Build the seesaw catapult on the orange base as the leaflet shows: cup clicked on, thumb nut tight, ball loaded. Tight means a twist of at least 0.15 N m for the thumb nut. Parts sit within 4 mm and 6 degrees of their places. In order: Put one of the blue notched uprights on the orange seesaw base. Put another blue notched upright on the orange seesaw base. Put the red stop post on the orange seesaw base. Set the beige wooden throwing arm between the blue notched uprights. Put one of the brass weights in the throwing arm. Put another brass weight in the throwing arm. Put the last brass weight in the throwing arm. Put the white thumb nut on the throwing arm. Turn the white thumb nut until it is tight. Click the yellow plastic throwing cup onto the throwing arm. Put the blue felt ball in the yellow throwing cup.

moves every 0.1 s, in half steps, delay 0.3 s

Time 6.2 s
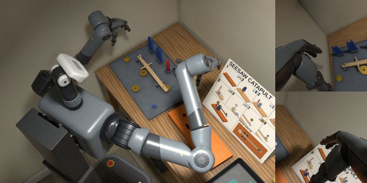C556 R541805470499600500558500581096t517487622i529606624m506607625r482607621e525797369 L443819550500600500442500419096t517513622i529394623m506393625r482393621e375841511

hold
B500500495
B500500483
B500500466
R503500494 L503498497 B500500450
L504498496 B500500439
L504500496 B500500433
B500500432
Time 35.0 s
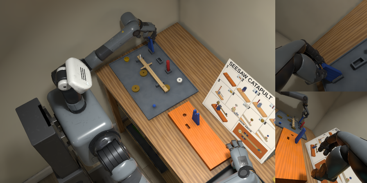C556 R563852395494587549490451586050t517514624i527580625m506580624r484581621e487835332 L479860578500600500413500450004t517465623i524444624m506444624r487460563e389843519

L499490501
L500482500r500499497
L500476500
L499468499
L500462497r500499499
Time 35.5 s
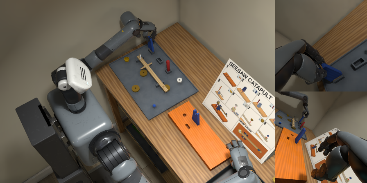C556 R563852395494587549490451586050t517514624i527580625m506580624r484581621e487835332 L479859578500600500413500450004t516464623i524444625m506444624r487460559e389843519

L501456493
L503456483
L508468456
L512482429
L515492415
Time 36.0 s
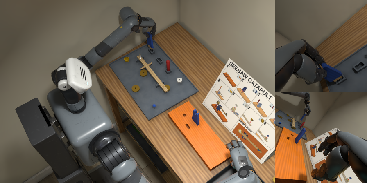C556 R563852395494587549490451586050t517514624i527580625m506580624r484581621e487835332 L479849577500600500413500450004t516464623i524444625m506444624r487458557e390840521

L517496411
L517496411
L517496411
L519494411e516518476
L524496413
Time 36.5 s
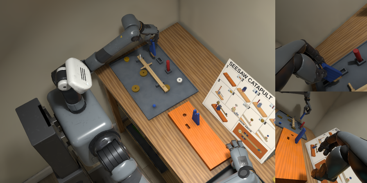C556 R563852395494587549490451586050t517514624i527580625m506580624r484581621e487835332 L483845556500600500413500450004t516464623i524444625m506444624r487458556e390844518

L528498414
L529500415
L531500417
L531500417
L532500416500502500500
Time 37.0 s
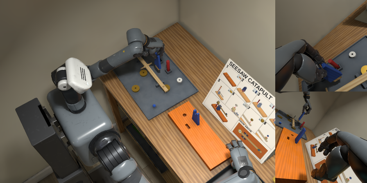C556 R563852395494587549490451586050t517514624i527580625m506580624r484581621e487834332 L489844532500600500413500450004t516464623i524444625m506444624r487458556e395848512

L532500416
L531502417
L529504415
L531502417
L532500416
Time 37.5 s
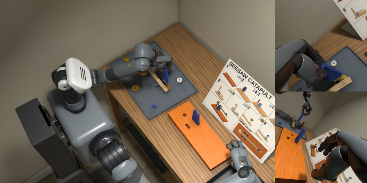C556 R563852395494587549490451586050t517514624i527580625m506580624r484581621e487834332 L498844508500600500413500451004t516464623i524444625m506444624r486458556e404850507

L532500416
L532500416
L532502416e546490475
L531502417e548476498
L531500417e552466511
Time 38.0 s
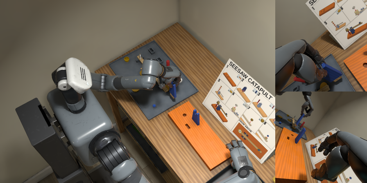C556 R563852395494587549490451586050t517514624i527580625m506580624r484581621e487834332 L507845485500600500413500451004t516464623i524444625m506444624r487458556e416850499

L531500417e554460506
L532500416e558454505
L532502418e559448504
L525506431e548456501
L518512449e531468498
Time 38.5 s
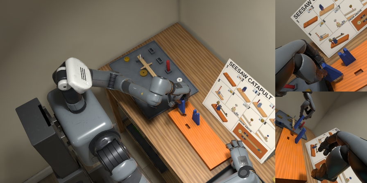C556 R563852395494587549490451586050t517514624i527580625m506580624r484581621e487835332 L516845462499600501413500451004t516464623i524444625m506444624r487458556e430843498

L509520472e515478507
L501524493e504482518
L499520501e500486520
L499514501e500490514
Le501494507
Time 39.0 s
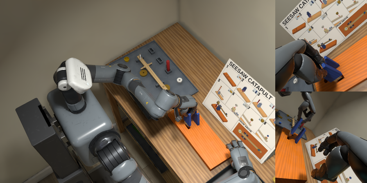C556 R563852395494587549490450586050t517514624i527580625m506580624r484581621e487835332 L521849447499600501413500451004t516464623i524444625m506444624r487458556e441832498

hold
hold
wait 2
L500502500
hold
L500504500500502497500
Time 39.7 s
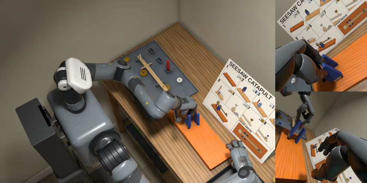C556 R563852395494587549490450586050t517514624i527580625m506580624r484581621e487835332 L521852447500600500413500451004t516464623i524444625m506444624r487458556e442830501

L501506501499502496500
L500508500
L500510500
L500510500t506470486r500499500
L500510500
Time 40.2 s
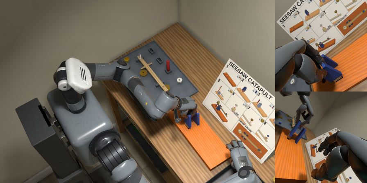C556 R563852395494587549490450586050t517514624i527580625m506580624r484581621e487835332 L522853448501600500413501452004t516464623i524444625m506444624r487458556e441830502

L499510499
L499510501
L500512500
L500514500
L500512500
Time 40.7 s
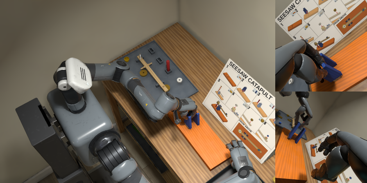C556 R563852395494587549490451586050t517514624i527580625m506580624r484581621e487835332 L522856448501600500413501451004t517464623i524444625m506444624r486457556e440831502

L499512501
L500508500
L500506500
R500500500
hold
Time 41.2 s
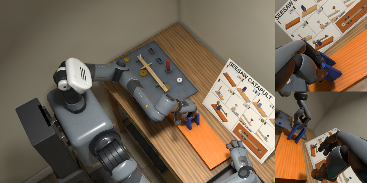C556 R563852395494587549490451586050t517514624i527580625m506580624r484581621e487835332 L522859448502600500413501451004t517464623i524444625m506445624r486457556e439832502

hold
L500508500
L500510500
L500512500
L500514500
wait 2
L500512500t502484494i499510496m500507497
L500510500t500501500i500501500m500501500
L500506500i500499500m500499500
L499504501t500501500i500498500m500498500
L499500501t500501500i500498500m500498500
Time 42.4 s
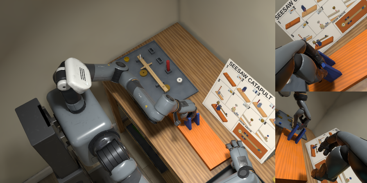C556 R563852395494587549490450586050t517514624i527580625m506580624r484581621e487835332 L522859448502600499413502451005t517465623i524444625m506444624r486457556e439833502

L499496501i500498500m500498500
Lt500506500i501492500m500492500r500502504
L500498500t500506500i501493500r500503506
Lt500504500r500502507
Lr500501506
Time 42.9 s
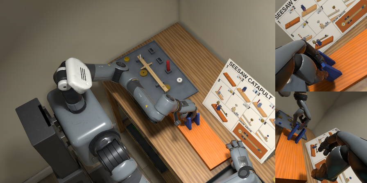C556 R563852395494587549490450586050t517514624i527580625m506580624r484581621e487835332 L521859448501600499413501452011t517468623i525440625m506441624r486457557e439833502

hold
Lt500499501r500500502
Lm500499501r500500501
L500494500
L500486500
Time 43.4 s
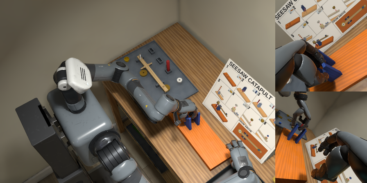C556 R563852395494587549490451586050t517514624i527580625m506580624r484581621e487835332 L521859448501600500413501452023t517473623i525434625m506434624r487460566e439833502

L500474500
L500464500
L499458507e510484507
L497454514e507482513
L494452525
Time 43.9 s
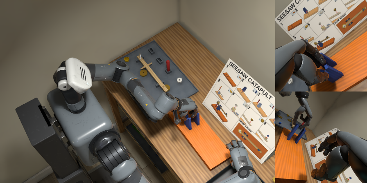C556 R563852395494587549490451586050t517514624i527580625m506580624r484581621e487835332 L522855448501600500413501451022t517472624i525434625m506433625r487460566e440832502

L491452534
L493464530
L496478518
L497488508
hold
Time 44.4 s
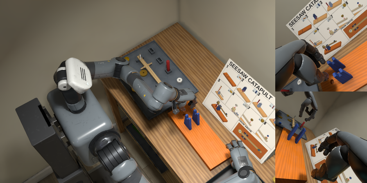C556 R563852395494587549490450586050t517514624i527580625m506580624r484581621e487835332 L520842454502600499413501452022t517472624i525434625m506433625r487460566e441828505

L500500500
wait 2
L501500504500502500500
L504496518497504500500e491508503
L508490537496506501500e482518504
L511486560494506503500e476524504
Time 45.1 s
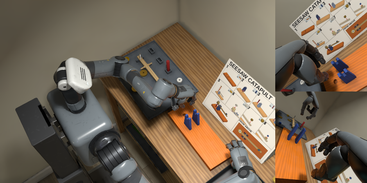C556 R563852395494587549490450586050t517514624i527580625m506580624r484581621e487835332 L520840455501600500413501452022t517472624i525434625m506433625r487460566e440827506

L510488585493508501500e466532505
L509492609493510501500e458538505
L500498632494508500500e450540504
L487508650499508499500e445542504
L471518662501506499500e441540502
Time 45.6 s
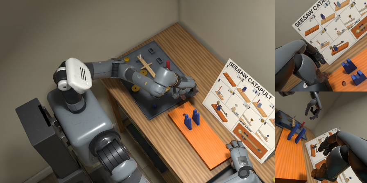C556 R563852395494587549490450586050t517514624i527580625m506580624r484581621e487835332 L522837468500600495410498457022t517472624i525434625m506433625r487460566e435832508

L457526662504504499500e439536501
L446530654507502499500e442532498
L439532641510500499500e446528497
L441530617508500500500e455522497
L449524586507500501500e466514497
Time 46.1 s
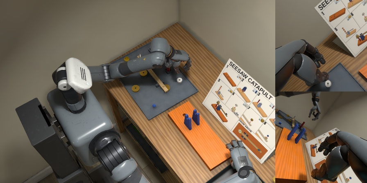C556 R563852395494587549490450586050t517514624i527580625m506580624r484581621e487835332 L516841509500600493407497463022t517472624i525434625m506433625r487460566e419843508

L465514553507500501500e479508498
L484506524
hold
hold
hold
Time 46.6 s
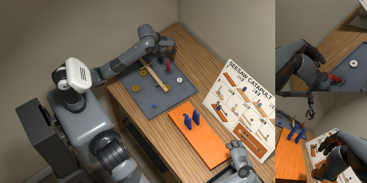C556 R563852396494587549490451586050t517514624i527580625m506580624r484581621e487835332 L502848538500600499407500464022t517472624i525434625m506433625r487460566e408849507

L500500500i500501500m500501500
L500506500t500505500i500495500m500496500
L500514500t500506500i501494500m500494500
L500528500
L499538499
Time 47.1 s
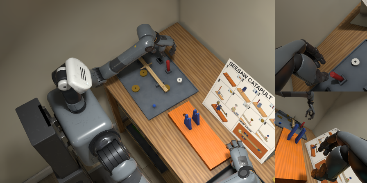C556 R563852395494587549490451586050t517514624i527580625m506580624r484581621e487835332 L502848539500600500407500464022t517472624i525434625m506434625r487460566e408849507

L499542499
L499544501
L499542501
L500540500
L501530499
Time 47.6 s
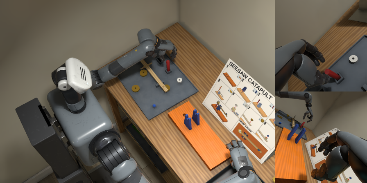C556 R563852395494587549490451586050t517514624i527580625m506580624r484581621e487835332 L502857539500600500407500464034t517478624i526428625m506428625r487460566e405851505

L500518500
L499508501
hold
L500500500
hold
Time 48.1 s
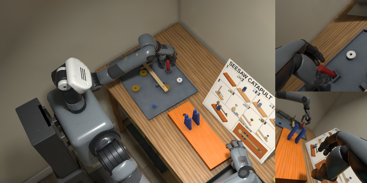C556 R563852395494587549490451586050t517514624i527580625m506580624r484581621e487835332 L502865539500600500407500464034t517478624i526428625m506428625r487460566e402853503

Lt500494500i500504500m500504500
Lt500492500i499506500m500506500
L499498499i499506500m500506500
Lt500494500i499506500m500506500
Lt500495500i499506500m500506500
Lt500495500i499506500m500506500
Lt500494499i499507499m500506499
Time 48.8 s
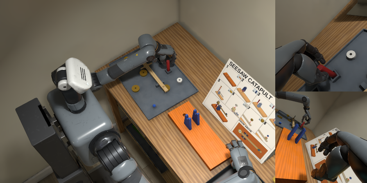C556 R563852395494587549490451586050t517514624i527580625m506580624r484581621e487835332 L502865539500600500407500464020t517471624i525434625m506434625r487460566e402853503

Lt500498499i500502499m500502499
Lt501490497i500504498m500504498r500500499
Lt502483494i499507497m500507496r500500497
Lt502479493i499510497m500509496
Lt502480493r500500497
